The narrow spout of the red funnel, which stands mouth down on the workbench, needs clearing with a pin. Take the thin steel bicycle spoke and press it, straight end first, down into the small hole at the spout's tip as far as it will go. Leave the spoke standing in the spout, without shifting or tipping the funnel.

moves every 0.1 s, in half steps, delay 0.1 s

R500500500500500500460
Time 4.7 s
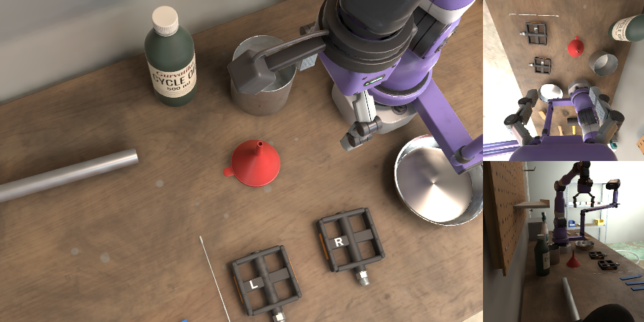C570 R526605302500600500457500590082

R497506499500496500460
R494514496502492499460
R487526490501486497500
R481538486501478497500
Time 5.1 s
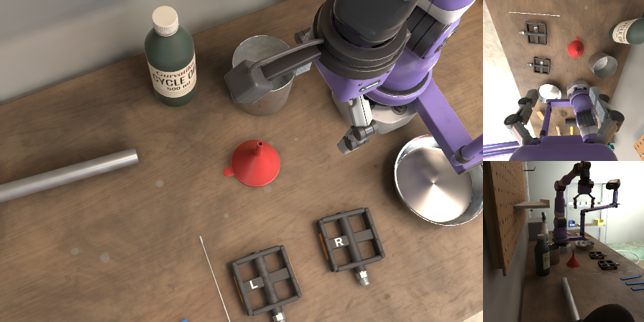C570 R525608302500600501453500588078

R478550483503472497460
R475560480503468497468
R471564477503466497500
R469566478501464497500
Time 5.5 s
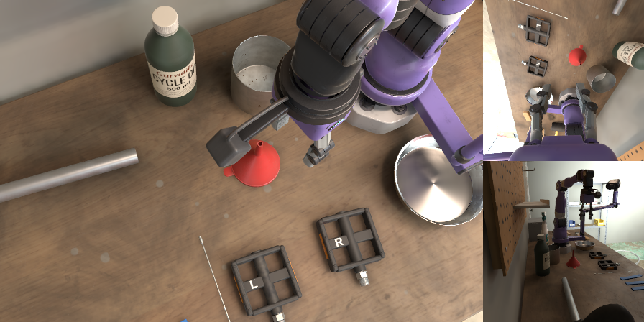C570 R519620297503600503434500576042

R470564480500462496500
R472562479500462496500
R472560479500464496500
R473562481501464497500
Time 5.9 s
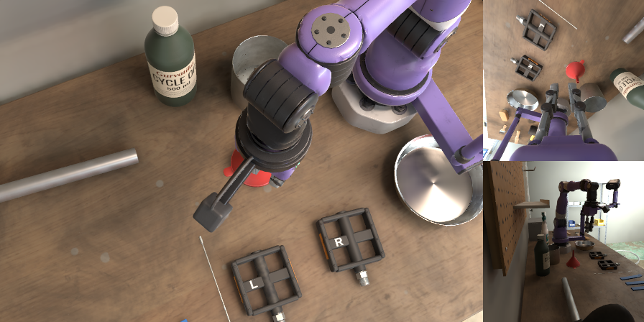C570 R513634293506600505416502554017

R473564481501464497500
R473566483504464498500
R472566485506464500500
R472564485510464503500
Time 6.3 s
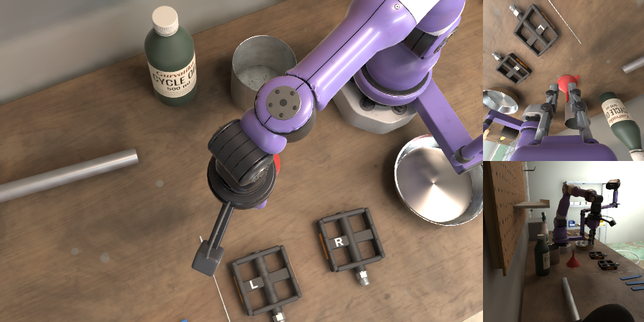C570 R507648289507599510404503529017

R472560485510464504500
R472554484511464506500
R471548482513466505500
R473542481513466505500
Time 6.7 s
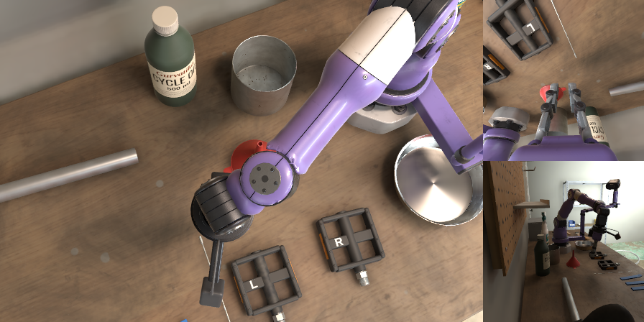C570 R500662285500598521400500500017

R474540478513466505500
R477540477512466504500
R486540477512468502500
R492538480512472502500
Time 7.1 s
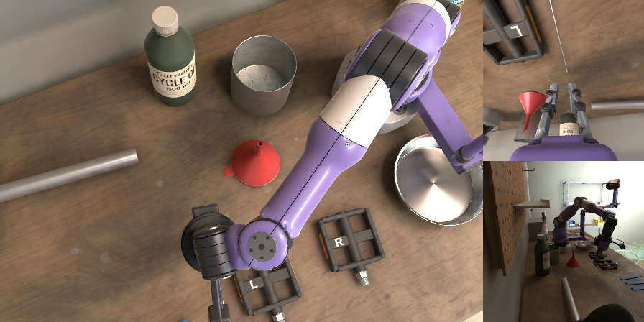C570 R496670281492596528403499477017

R496534484507480501500
R498530490504488500500
R500520494
hold
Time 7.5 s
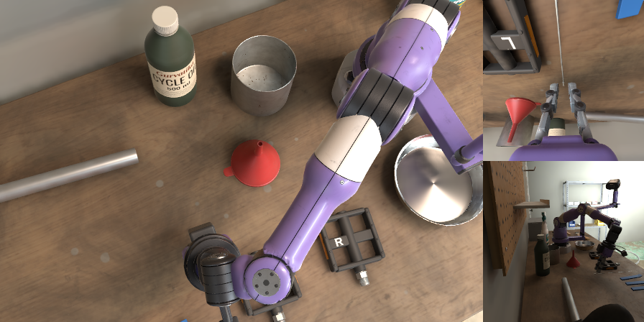C570 R495678279488594533407500464017

R499500498
hold
hold
R500502500
R502506499
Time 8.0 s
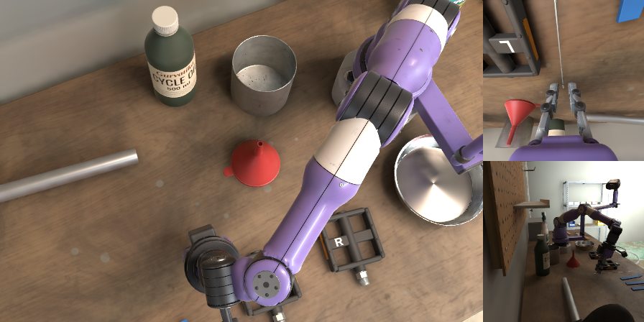C570 R495678278488594532406500465017

R504508498
R504510500
R503510501
R500508500
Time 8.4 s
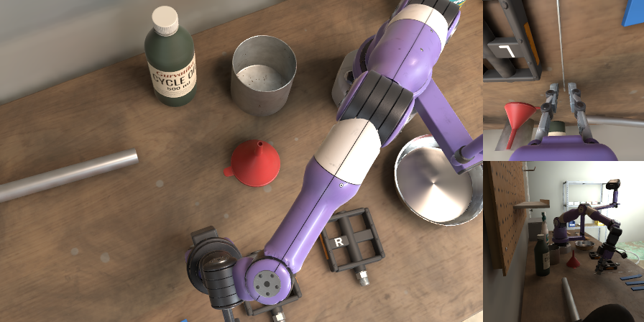C570 R496680278488594532406500465017

R500506500
R500506500500500500492
R500506500500500500492
R500506500500500500492
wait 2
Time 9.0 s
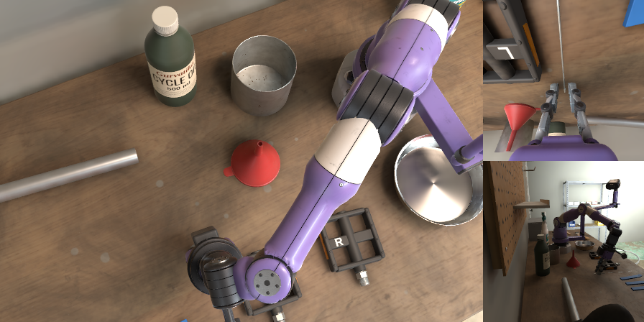C570 R496681278488594532406500465017

R500506500499498498495
hold
R500504500500500500494
hold
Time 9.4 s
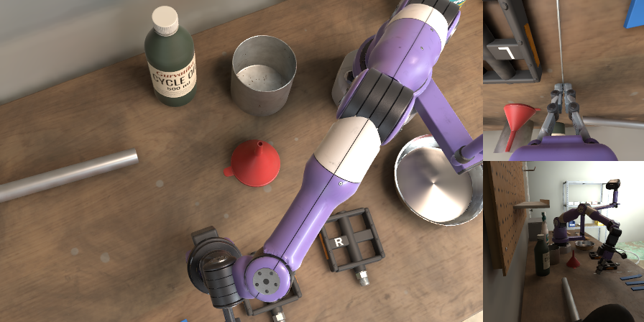C570 R496681278488594532407500464002

hold
R498500501
R494488502
R486474503498500501500
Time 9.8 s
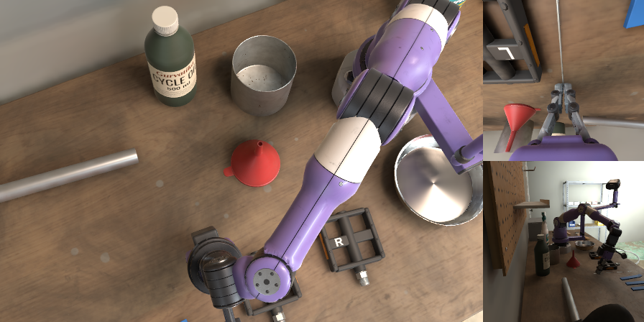C570 R496681278488594532407500464001

R470468510495498504500
R455470523496494506500
R449470540496484506500
R454470558498476505500
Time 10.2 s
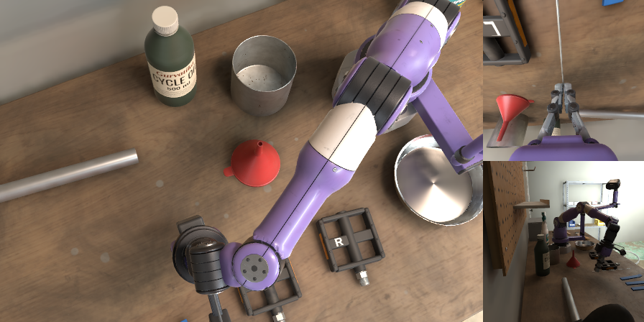C570 R489675281485595529407497462001

R468472574503474501500
R481476581506472498500
R489478578503468497500
R494486574502468499500
